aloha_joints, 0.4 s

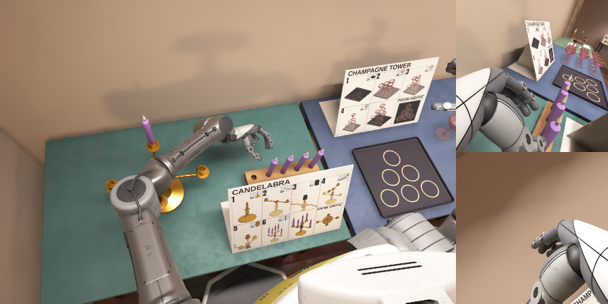R joints -17 37 80 117 -84 62 -137, 316 -593 558, 86 50 -11, 51 -80 30, 104, tips 9 -10 133, 25 112 135, 7 113 135, -11 113 131. L joints 72 13 -77 72 127 -42 -5, 508 -238 181, -70 -32 -64, -41 91 0, 40, tips 14 -22 134, 25 -78 135, 7 -79 135, -11 -44 71. Torso joints 857. Base. Camera 185 170 1123, 36 -28 -89, -50 -86 7
[1.249, 0.229, -1.345, 1.256, 2.221, -0.731, -0.082, 0.39, 0.014, -0.022, 0.134, 0.025, -0.078, 0.135, 0.007, -0.079, 0.135, -0.011, -0.044, 0.071, -0.301, 0.640, 1.390, 2.037, -1.459, 1.077, -2.399, 1.00, 0.009, -0.010, 0.133, 0.025, 0.112, 0.135, 0.007, 0.113, 0.135, -0.011, 0.113, 0.131, 0.857, 0.000, 0.000, 0.000]

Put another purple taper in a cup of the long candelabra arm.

[1.246, 0.227, -1.358, 1.269, 2.211, -0.710, -0.073, 0.39, 0.014, -0.022, 0.134, 0.025, -0.079, 0.135, 0.007, -0.079, 0.135, -0.011, -0.044, 0.071, -0.300, 0.640, 1.390, 2.036, -1.459, 1.077, -2.400, 1.00, 0.009, -0.010, 0.133, 0.025, 0.112, 0.135, 0.007, 0.113, 0.135, -0.011, 0.113, 0.131, 0.857, 0.000, 0.000, 0.000]
